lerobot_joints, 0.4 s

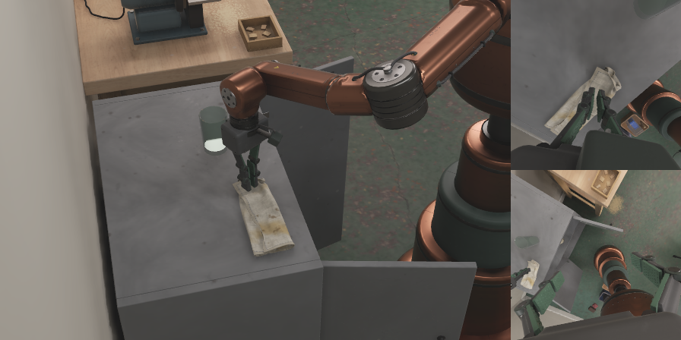R joints 102 25 -66 70 -80 102 -112, 502 94 1326, 0 0 -100, 0 -100 0, 138. L joints 13 82 -32 98 81 -72 -2, 432 606 957, -1 -3 -100, -30 -95 4, 8. Torso joints 572. Camera -309 1710 2177, 41 -62 -67, -85 -53 -3
{"right_j1.pos": 102.4, "right_j2.pos": 24.6, "right_j3.pos": -66.1, "right_j4.pos": 69.8, "right_j5.pos": -79.7, "right_j6.pos": 101.9, "right_j7.pos": -111.8, "right_grip.pos": 100, "left_j1.pos": 13.5, "left_j2.pos": 81.7, "left_j3.pos": -31.8, "left_j4.pos": 97.7, "left_j5.pos": 81.4, "left_j6.pos": -72.4, "left_j7.pos": -1.8, "left_grip.pos": 6, "t1.pos": 572.4}

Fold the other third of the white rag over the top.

{"right_j1.pos": 102.4, "right_j2.pos": 24.6, "right_j3.pos": -66.1, "right_j4.pos": 69.7, "right_j5.pos": -79.7, "right_j6.pos": 101.9, "right_j7.pos": -111.8, "right_grip.pos": 100, "left_j1.pos": 13.8, "left_j2.pos": 79.7, "left_j3.pos": -33.2, "left_j4.pos": 95.4, "left_j5.pos": 80.8, "left_j6.pos": -71.6, "left_j7.pos": -12.6, "left_grip.pos": 6, "t1.pos": 572.4}
